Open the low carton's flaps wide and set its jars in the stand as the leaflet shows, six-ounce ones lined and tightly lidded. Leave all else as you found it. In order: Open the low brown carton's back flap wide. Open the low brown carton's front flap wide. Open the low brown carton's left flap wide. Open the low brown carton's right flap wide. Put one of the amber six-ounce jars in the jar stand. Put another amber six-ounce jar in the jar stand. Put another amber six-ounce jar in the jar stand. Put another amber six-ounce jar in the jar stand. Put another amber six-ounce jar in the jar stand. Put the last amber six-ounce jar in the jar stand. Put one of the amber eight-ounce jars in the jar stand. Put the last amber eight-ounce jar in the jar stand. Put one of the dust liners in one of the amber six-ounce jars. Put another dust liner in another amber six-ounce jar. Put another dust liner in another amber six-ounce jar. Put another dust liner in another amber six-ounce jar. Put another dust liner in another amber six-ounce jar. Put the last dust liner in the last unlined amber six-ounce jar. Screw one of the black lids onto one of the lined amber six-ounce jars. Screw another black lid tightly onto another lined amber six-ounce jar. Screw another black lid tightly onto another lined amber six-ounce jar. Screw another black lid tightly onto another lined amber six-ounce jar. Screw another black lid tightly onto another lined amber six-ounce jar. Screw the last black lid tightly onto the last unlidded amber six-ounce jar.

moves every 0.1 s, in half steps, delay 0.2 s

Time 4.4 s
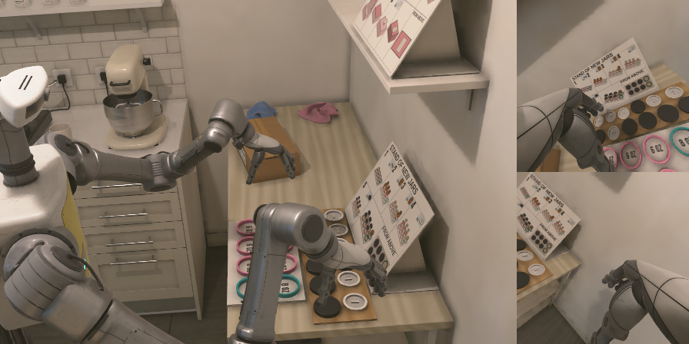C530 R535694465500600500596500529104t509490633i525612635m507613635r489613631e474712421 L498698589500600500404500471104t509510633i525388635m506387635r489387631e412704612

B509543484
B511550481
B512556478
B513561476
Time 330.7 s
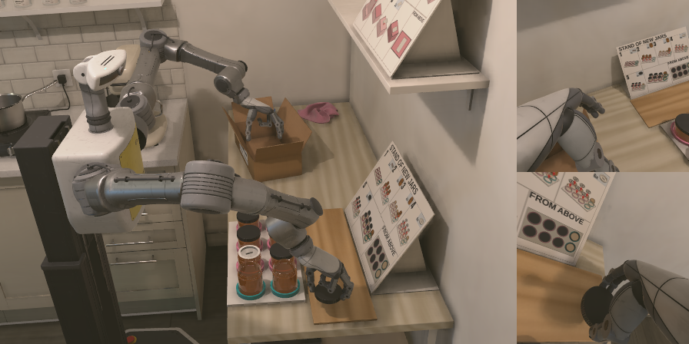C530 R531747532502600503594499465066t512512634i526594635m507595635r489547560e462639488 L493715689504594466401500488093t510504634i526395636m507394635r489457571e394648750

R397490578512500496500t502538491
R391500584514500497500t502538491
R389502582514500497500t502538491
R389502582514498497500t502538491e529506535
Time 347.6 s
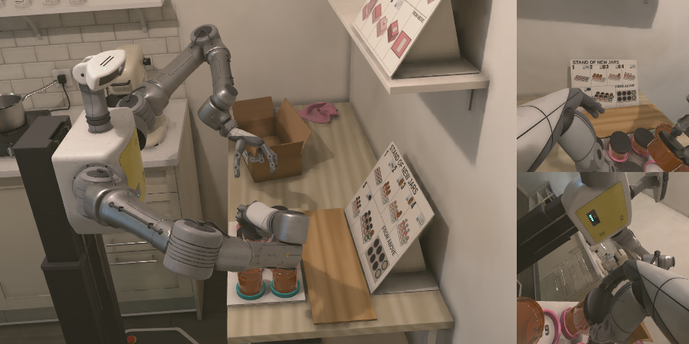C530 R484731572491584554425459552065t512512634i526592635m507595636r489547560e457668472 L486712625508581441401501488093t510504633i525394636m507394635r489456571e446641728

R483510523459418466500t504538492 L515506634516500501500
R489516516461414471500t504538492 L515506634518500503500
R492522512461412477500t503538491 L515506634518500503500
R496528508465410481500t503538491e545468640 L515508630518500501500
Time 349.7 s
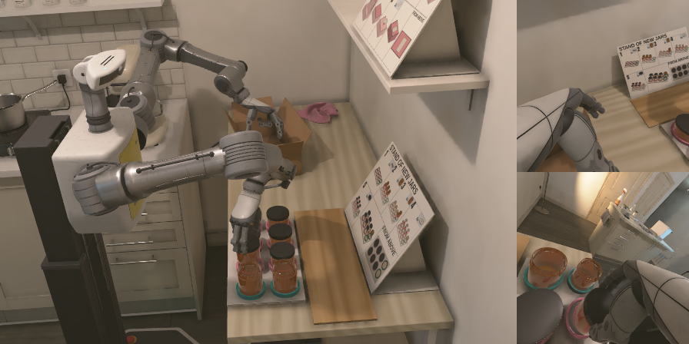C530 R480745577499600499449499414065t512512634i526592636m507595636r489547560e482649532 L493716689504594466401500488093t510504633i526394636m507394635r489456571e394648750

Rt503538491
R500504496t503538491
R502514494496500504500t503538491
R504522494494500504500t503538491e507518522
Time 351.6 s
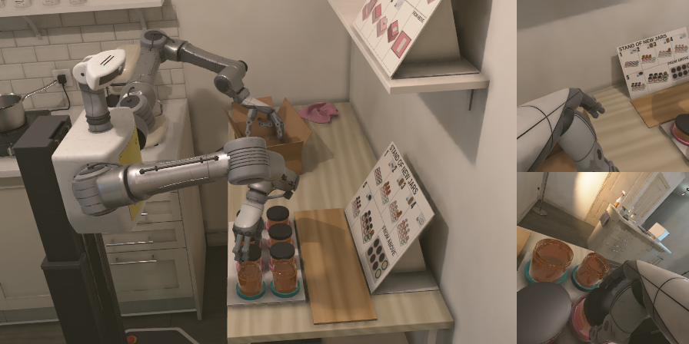C530 R481753576497600496449495414070t512510634i526595636m507598636r489547560e484655535 L493715689504594466401500488093t510504633i526394636m507394635r489456571e394648750

Rt499492500i500508500m500509500r500498505
Rt498489500i499510500m500509500
Rt499493500i499506500m500505500r500499506
Ri500501500m499500500r500499506
Ri500498500r500499505
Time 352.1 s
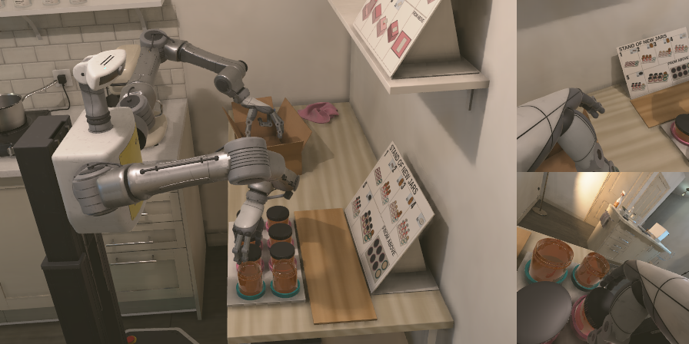C530 R481753576497600496449495414086t511502634i526603636m507606636r489545564e484655535 L493715689504594466401500488093t510504633i526394636m507394635r489456571e394648749

Rt500501500i500497500m500497500
hold
Rm500497500r500500501
Rm500497500
R498488498
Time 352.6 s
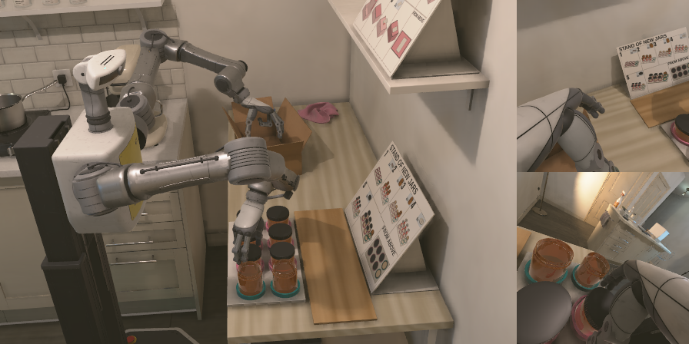C530 R481753576497600496449495414086t510500634i526602636m507603636r489544571e484655535 L493715689504594466401500488093t510504633i526394636m507394635r489456571e394648749

R498464498
R495434486
R489408464
R482400437502500500500
R474410407e454430404
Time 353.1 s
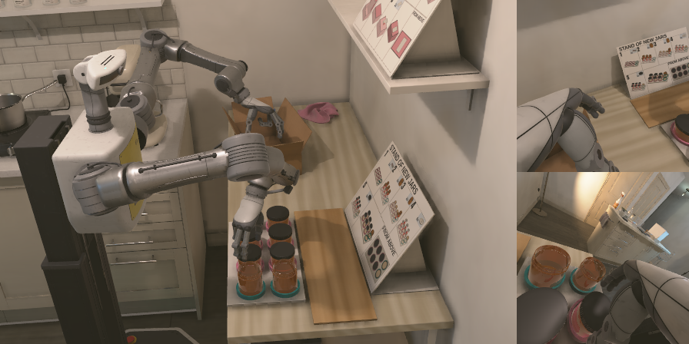C530 R481744574497600496449495414085t510500634i526602636m507602636r489544571e481646530 L493715689504594466401500488093t510504633i526394636m507394635r489456571e394648749

R470426383502500498500e442438388
R467444371502500498500e433452380
R465454369e425466377
R465460369500500500500e417478381
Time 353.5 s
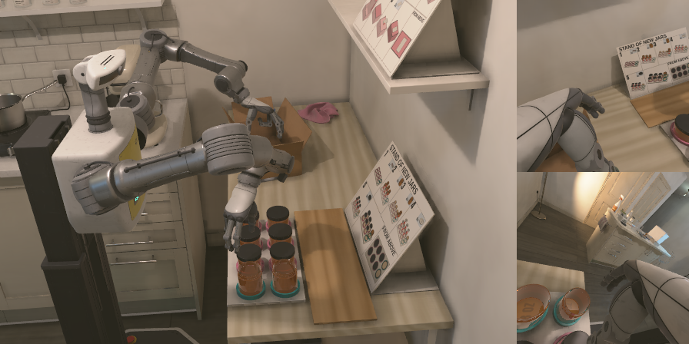C530 R476727555499600499450498414085t510500634i526602636m507602636r489544571e469633507 L493715689504594466401500488093t510504633i526394636m507394635r489456571e394648749

R470466383500500500500e416484395
R475474409
R484484443
R493492472498500500500
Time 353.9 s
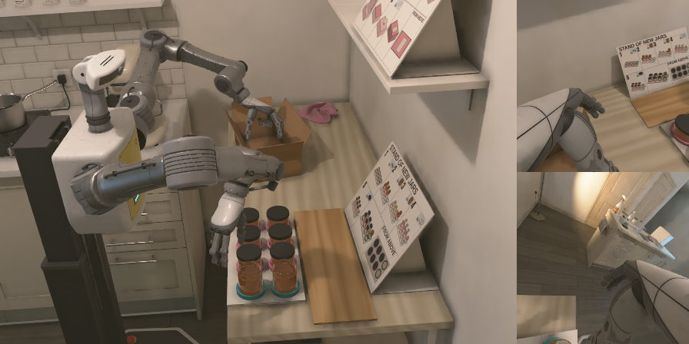C530 R470719530500600501450501414085t510500634i526602636m507602636r489544571e452629484 L493715689504594466401500488093t510504633i526394636m507394635r489456571e394648750

R498498492
hold
hold
hold
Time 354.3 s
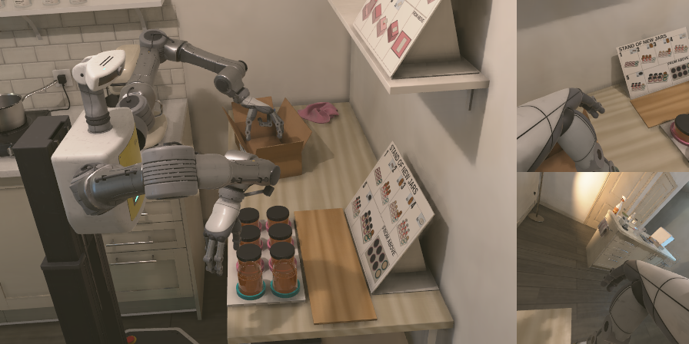C530 R469718525500600500450500413085t510500634i526602636m507602636r489544571e450629481 L493715689504594466401500488093t510504633i526394636m507394635r489456571e394648750

hold
hold
hold
hold
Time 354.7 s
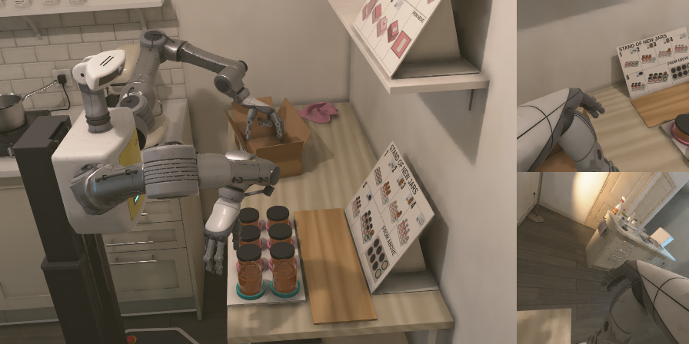C530 R469718525500600500450500414085t510500634i526602636m507602636r489544571e450629482 L493715689504594466401500488093t510504633i526394636m507394635r489456571e394648749

hold
hold
hold
hold
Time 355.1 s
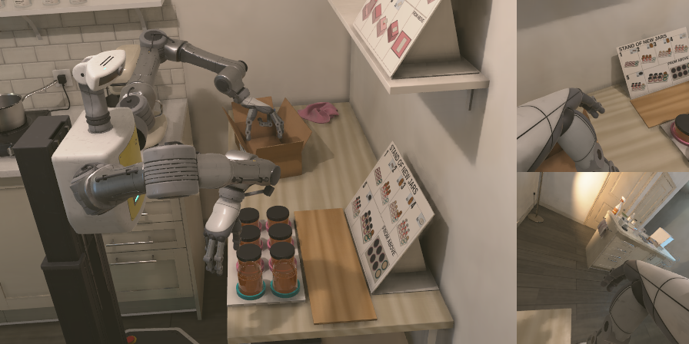C530 R469718525500600500450500414085t510500634i526602636m507602636r489544571e450629482 L493715689504594466401500488093t510504633i526394636m507394635r489456571e394648749

hold
hold
hold
hold
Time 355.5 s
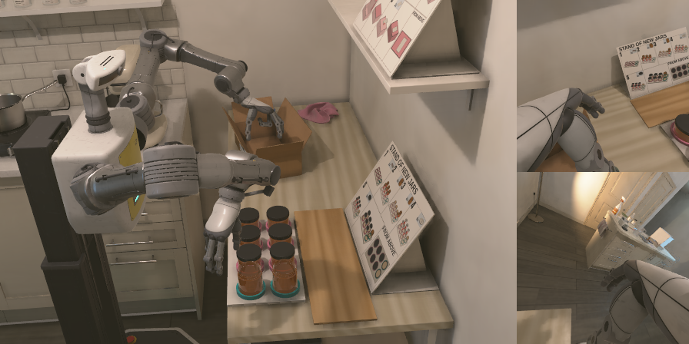C530 R469718525500600500450500414085t510500634i526602636m507602636r489544571e450629482 L493715689504594466401500488093t510504633i526394636m507394635r489456571e394648749

done
